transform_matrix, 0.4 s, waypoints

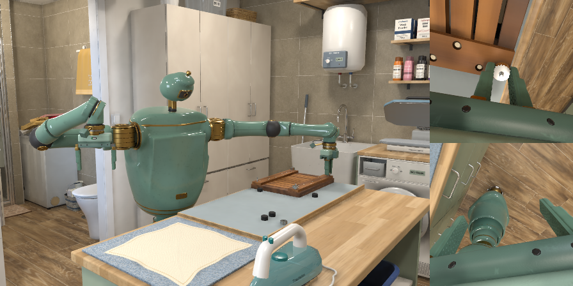R 267 -420 212, 0 0 -100, -50 -87 0, 110. L 402 721 64, 0 0 -100, -25 97 0, 22. Base. Camera 1646 -877 497, -81 58 -14, 58 81 0
right matrix: 0.866 -0.501 -0.001 0.267 -0.501 -0.866 -0.001 -0.420 0.000 0.001 -1.000 0.212; gripper: 0.110
left matrix: -0.968 -0.252 0.001 0.402 -0.252 0.968 0.002 0.721 -0.002 0.002 -1.000 0.064; gripper: 0.022
base: 0.000 0.000 0.000

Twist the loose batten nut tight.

left matrix: -0.928 -0.373 -0.001 0.401 -0.373 0.928 0.002 0.721 0.000 0.002 -1.000 0.063; gripper: 0.037
